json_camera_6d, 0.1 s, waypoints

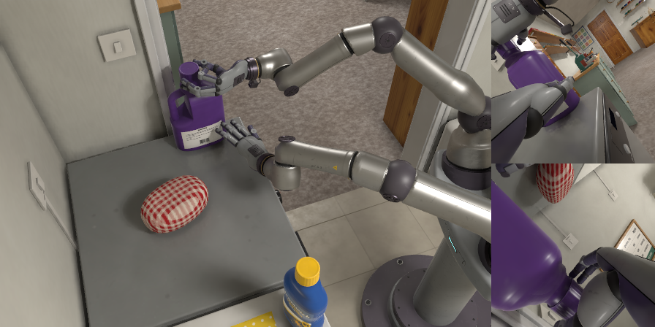R -149 -248 1356, -95 -29 8, -28 76 -59, 73, tips 16 7 137, 27 96 138, 6 96 138, -11 30 88. L 0 -21 1504, -25 26 93, 55 83 -8, 34, tips 61 -114 82, 33 -159 105, 6 -170 111, -22 -160 106. Camera 2013, -5 -63 -78
{"right": {"position": [-0.149, -0.248, 1.356], "rotation": [-0.115, 0.581, 0.806, -0.281, 0.759, -0.587], "gripper": 0.073, "thumb": [0.016, 0.007, 0.137], "index": [0.027, 0.096, 0.138], "middle": [0.006, 0.096, 0.138], "ring": [-0.011, 0.030, 0.088]}, "left": {"position": [0.000, -0.021, 1.504], "rotation": [0.797, -0.492, 0.351, 0.549, 0.832, -0.080], "gripper": 0.034, "thumb": [0.061, -0.114, 0.082], "index": [0.033, -0.159, 0.105], "middle": [0.006, -0.170, 0.111], "ring": [-0.022, -0.160, 0.106]}}

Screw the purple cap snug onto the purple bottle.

{"right": {"position": [-0.150, -0.249, 1.357], "rotation": [-0.127, 0.608, 0.784, -0.068, 0.783, -0.618], "gripper": 0.073, "thumb": [0.016, 0.007, 0.137], "index": [0.027, 0.096, 0.138], "middle": [0.005, 0.097, 0.138], "ring": [-0.011, 0.031, 0.088]}, "left": {"position": [0.000, -0.021, 1.504], "rotation": [0.797, -0.492, 0.351, 0.549, 0.832, -0.081], "gripper": 0.035, "thumb": [0.062, -0.114, 0.082], "index": [0.034, -0.159, 0.105], "middle": [0.005, -0.171, 0.111], "ring": [-0.022, -0.160, 0.105]}}
